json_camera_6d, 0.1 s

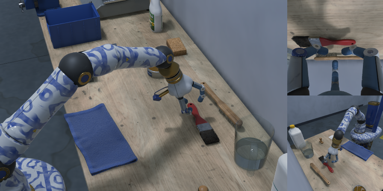R 172 33 1555, 45 62 64, 18 -77 62, 42, tips 0 -28 133, 22 13 133, -29 17 142. Camera 1074, -4 -78 -63
{"arm": {"position": [0.172, 0.033, 1.555], "rotation": [-0.875, 0.160, 0.458, 0.182, -0.766, 0.616], "gripper": 0.042, "thumb": [0.000, -0.028, 0.133], "index": [0.022, 0.013, 0.133], "middle": [-0.029, 0.017, 0.142]}}

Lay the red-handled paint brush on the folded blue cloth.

{"arm": {"position": [0.172, 0.033, 1.555], "rotation": [-0.875, 0.160, 0.458, 0.182, -0.766, 0.616], "gripper": 0.046, "thumb": [0.000, -0.028, 0.132], "index": [0.023, 0.014, 0.133], "middle": [-0.035, 0.020, 0.146]}}
